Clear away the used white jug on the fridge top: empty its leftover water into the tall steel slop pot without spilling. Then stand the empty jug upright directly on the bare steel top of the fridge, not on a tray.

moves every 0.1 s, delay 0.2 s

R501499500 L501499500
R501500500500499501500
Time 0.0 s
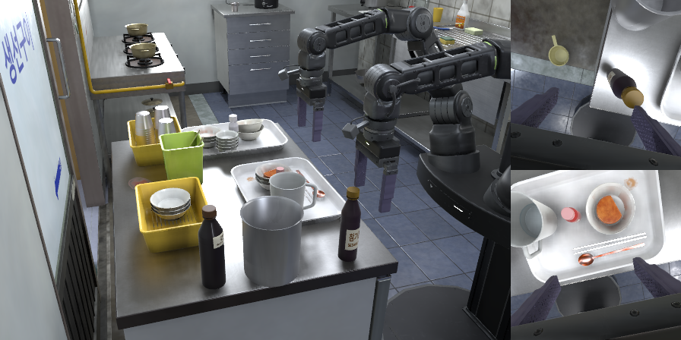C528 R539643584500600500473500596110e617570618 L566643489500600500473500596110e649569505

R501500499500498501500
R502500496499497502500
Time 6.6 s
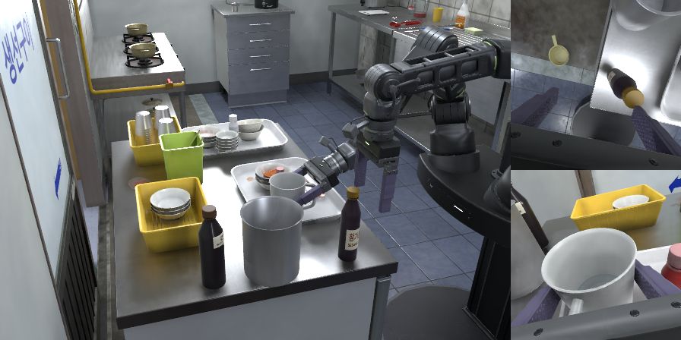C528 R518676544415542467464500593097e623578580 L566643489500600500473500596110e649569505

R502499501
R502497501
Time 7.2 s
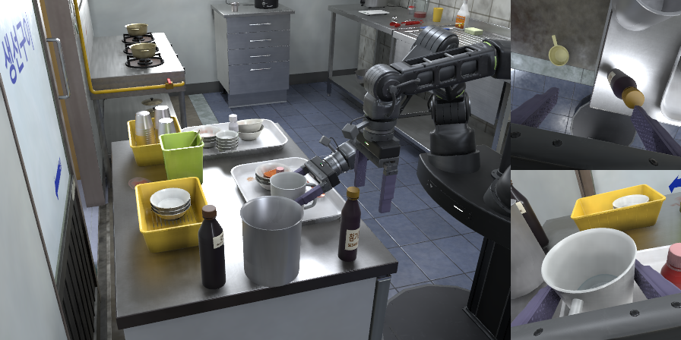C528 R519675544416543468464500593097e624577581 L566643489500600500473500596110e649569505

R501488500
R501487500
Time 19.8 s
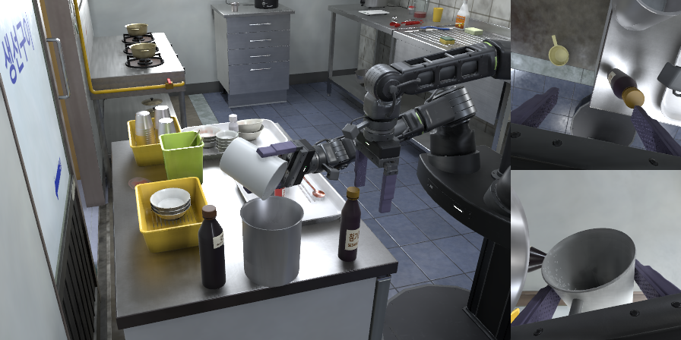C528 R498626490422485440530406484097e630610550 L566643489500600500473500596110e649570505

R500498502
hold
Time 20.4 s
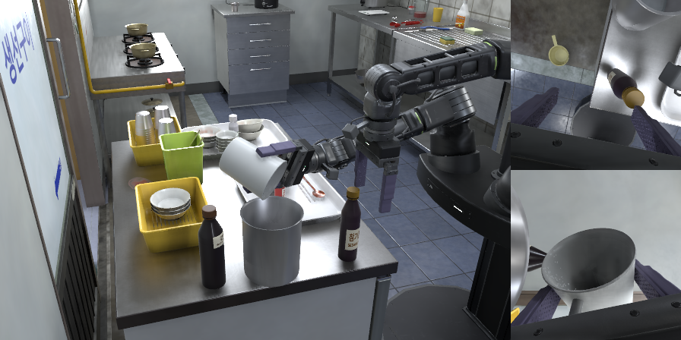C528 R498626490422485440530406484097e630610550 L566643489500600500473500596110e649570505

hold
hold
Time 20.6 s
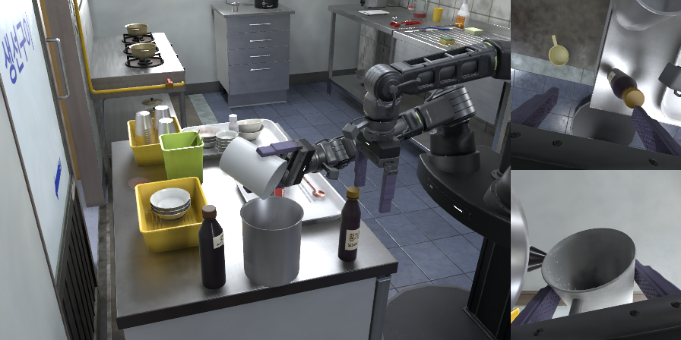C528 R498626490422485440530406484097e630610550 L566643489500600500473500596110e649570505

hold
hold
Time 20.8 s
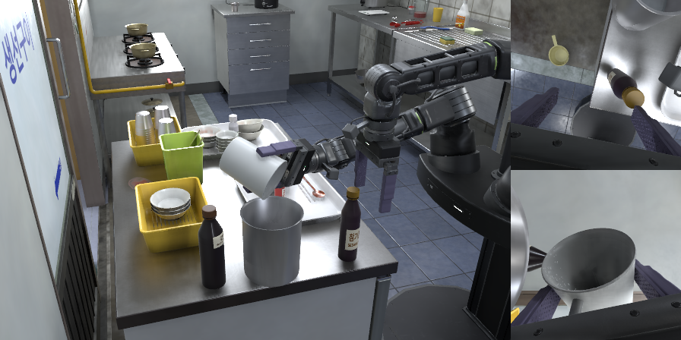C528 R498626490422485440530406484097e630610550 L566643489500600500473500596110e649570505

hold
hold
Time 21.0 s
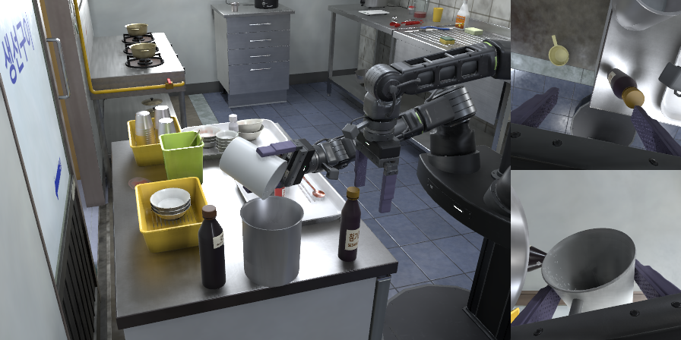C528 R498626490422485440530406484097e630610550 L566643489500600500473500596110e649570505

hold
hold
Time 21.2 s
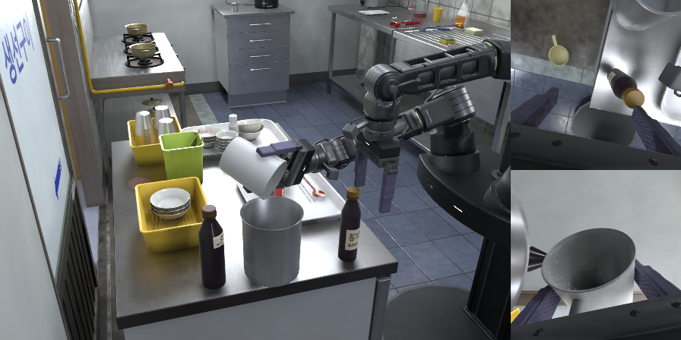C528 R498626490422485440530406484097e630610550 L566643489500600500473500596110e649570505

hold
hold
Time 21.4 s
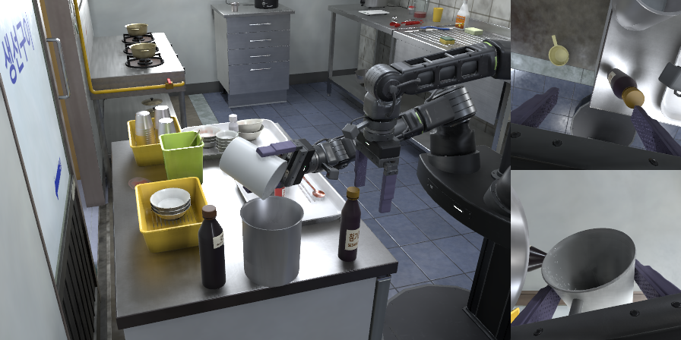C528 R498626490422485440530406484097e630610550 L566643489500600500473500596110e649570505

hold
hold
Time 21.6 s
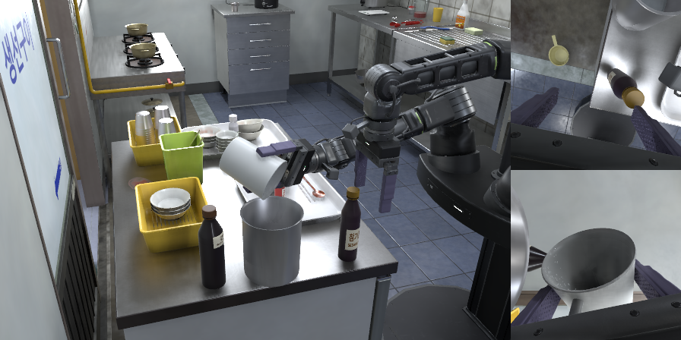C528 R498626490422485440530406484097e630610550 L566643489500600500473500596110e649570505

hold
hold
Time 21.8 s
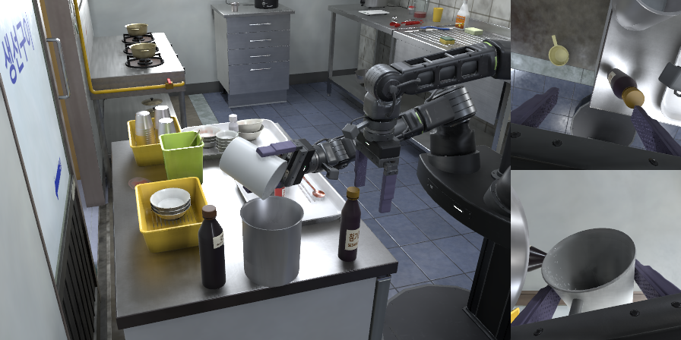C528 R498626490422485440530406484097e630610550 L566643489500600500473500596110e649570505

hold
hold
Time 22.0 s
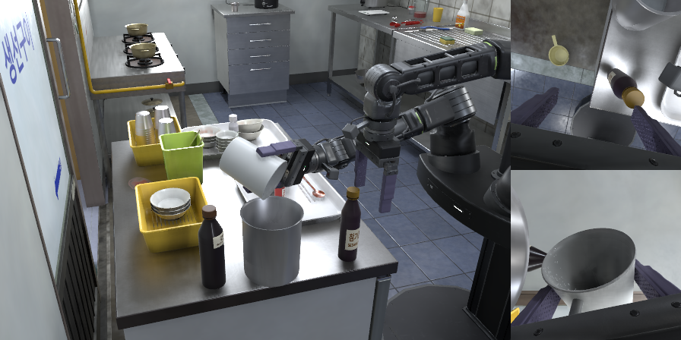C528 R498626490422485440530406484097e630610550 L566643489500600500473500596110e649570505

hold
hold
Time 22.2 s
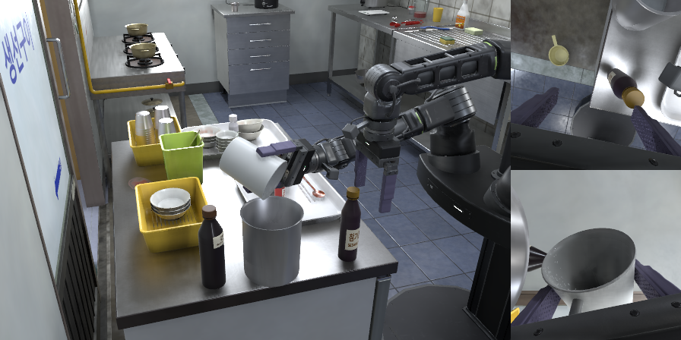C528 R498626490422485440530406484097e630610550 L566643489500600500473500596110e649570505

hold
R500499501500500499500
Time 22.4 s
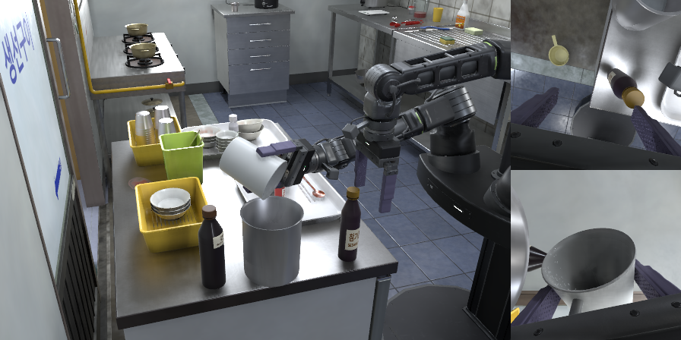C528 R498626490422485440530406484097e630610550 L566643489500600500473500596110e649570505

R500499501499501498500
R500498502498501497500
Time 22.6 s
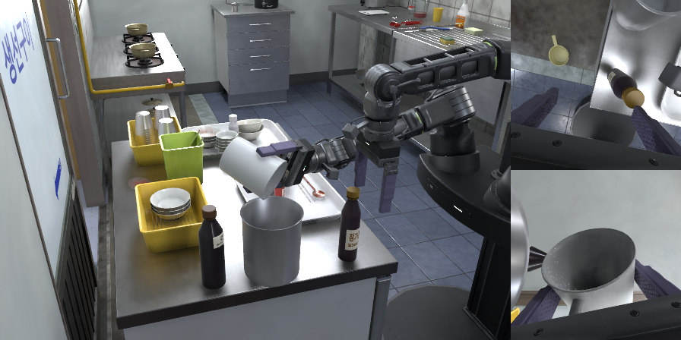C528 R498626490421486440530406483097e630610550 L566643489500600500473500596110e649570505

R500498502498501497500
R499498504497501495500
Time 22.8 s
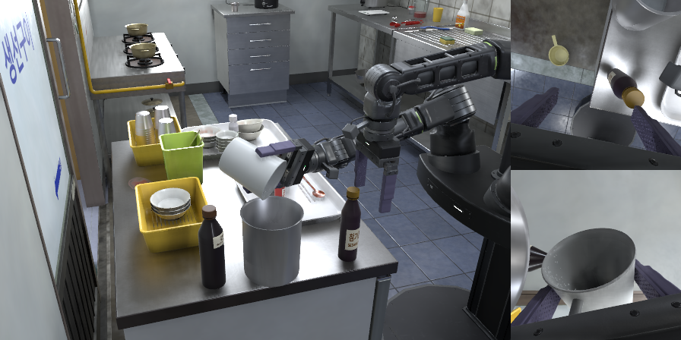C528 R498626490421487441528405484097e630609550 L566643489500600500473500596110e649570505

R498498504496501494500
R497499505496501493500
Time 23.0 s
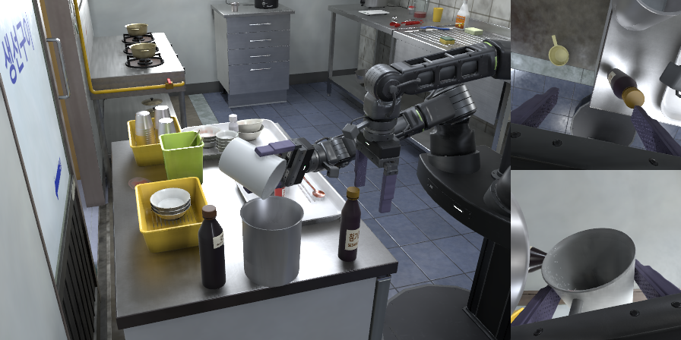C528 R497626491420488441525404485097e630608551 L566643489500600500473500596110e649570505

R497499506495502492500
R497498506494502490500
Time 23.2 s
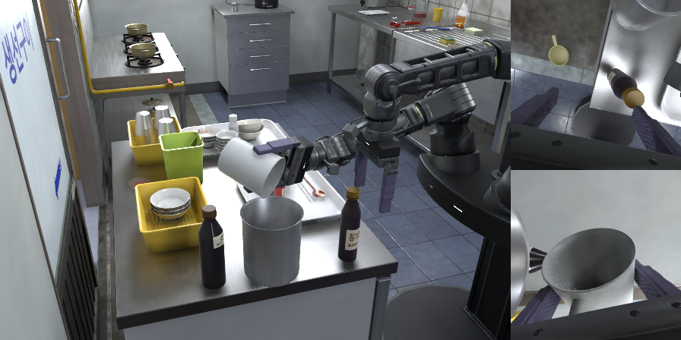C528 R497626491419490442520403488097e630606552 L566643489500600500473500596110e649570505

R498497507493502489500
R498497508493502489500
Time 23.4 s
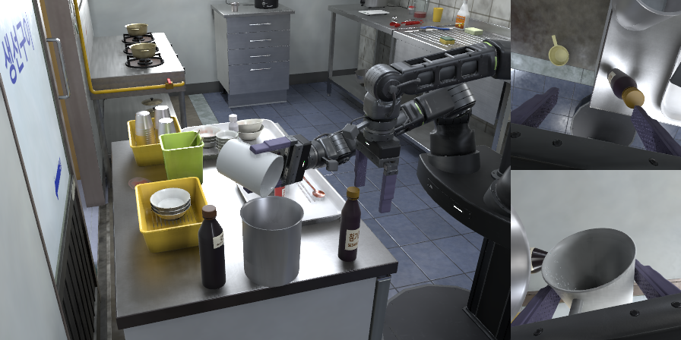C528 R496626492418493444515401491097e630604553 L566643489500600500473500596110e649570505

R499499508493502489500
R499499509492503488500
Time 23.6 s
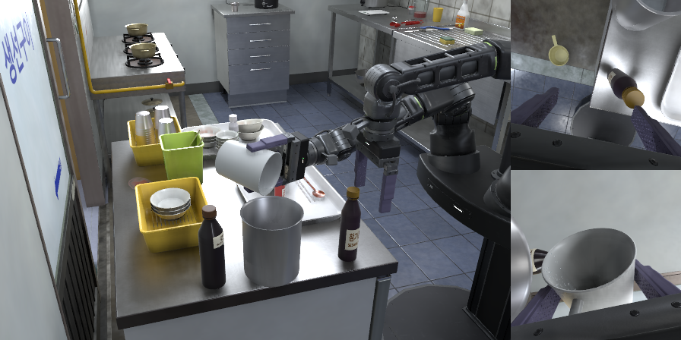C528 R495626494416498446504400498097e629599556 L566643489500600500473500596110e649570505

R500500511491503487500
R501500512491502486500
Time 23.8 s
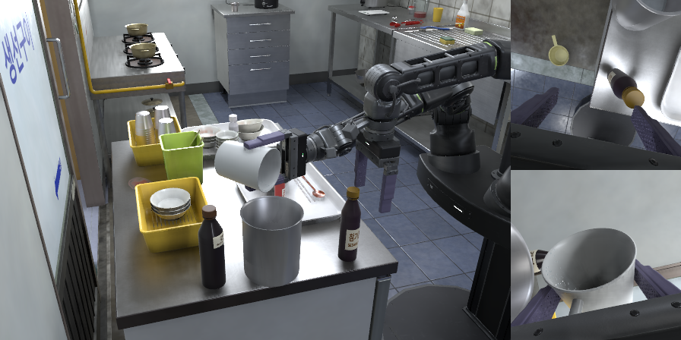C528 R495626495415502447495400503097e628596559 L566643489500600500473500596110e649570505

R502500512491502486500
R504499512490503486500
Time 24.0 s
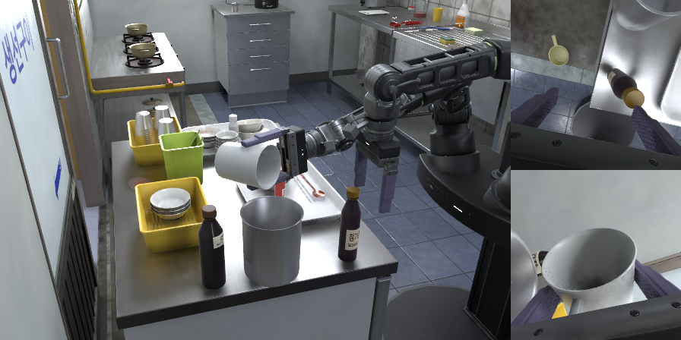C528 R494626498414508449485402511097e627591563 L566643488500600500473500596110e649570505

R505500513490503486500
R506501514490502486500
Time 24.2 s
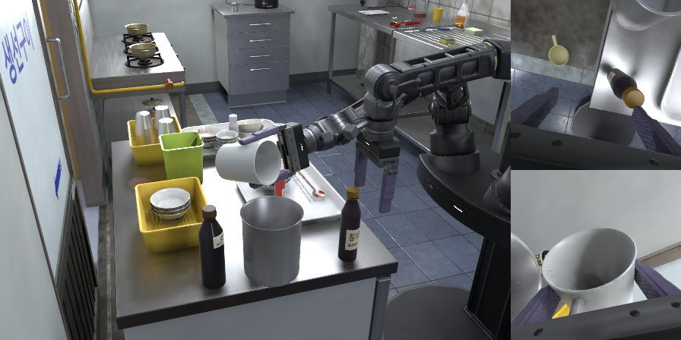C528 R495626499415512449477404516097e627589565 L566643489500600500473500596110e649570505

R507500514489502486500
R508500515489502486500
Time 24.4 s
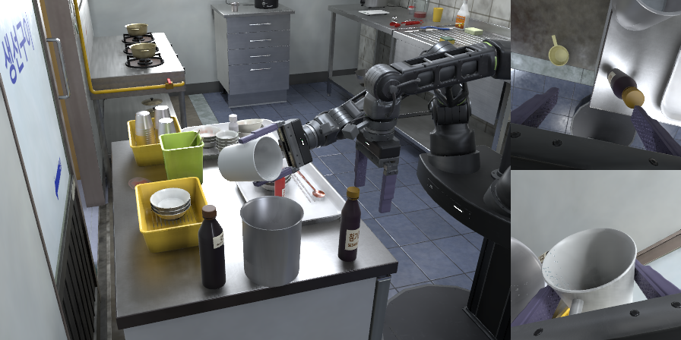C528 R496627503415519450465410526097e625583572 L566643489500600500473500596110e649570505

R509501514489502486500
R510503514489502486500
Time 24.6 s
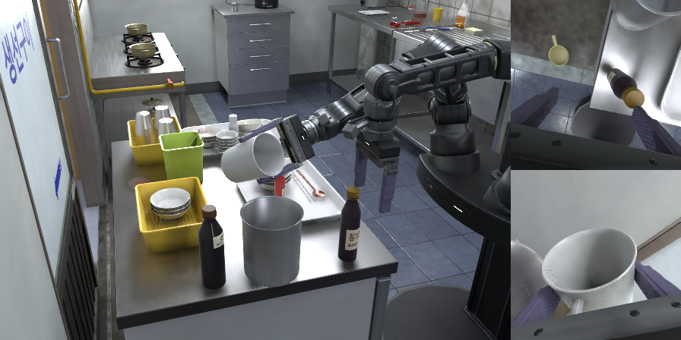C528 R497627505416522450458415532097e625581575 L566643489500600500473500596110e649570505

R511503514488502486500
R513503513488502486500
